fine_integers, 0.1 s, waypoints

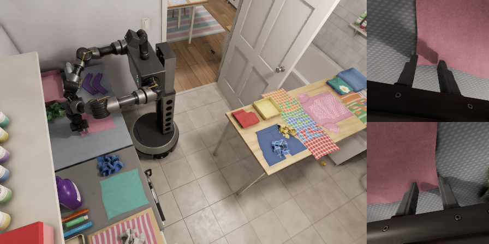R 603 -13 864, 0 0 -100, 100 -4 0, 36. L 607 201 863, 0 0 -100, -100 4 0, 36. Base. Camera 385 1174 2238, -30 -48 -83, -90 42 9
60270,-1339,86352,22589,21777,-1,3554,60715,20058,86339,21808,-22590,-18,3594,0,0,0

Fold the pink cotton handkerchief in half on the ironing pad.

60144,-1336,85295,22596,21778,4,3554,60771,20040,85323,21806,-22594,-18,3594,-2,0,-3
